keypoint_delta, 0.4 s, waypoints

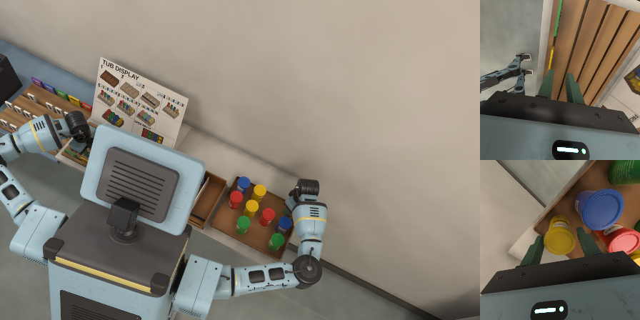R 426 1406 573, -1 100 0, -84 0 -55, 63. L -427 1396 773, 0 100 1, 43 -1 90, 24. Base. Camera 2335, 13 86 49, 99 -14 0

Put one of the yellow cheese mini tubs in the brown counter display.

R499517501487500490515501509 L500500500 B500500500
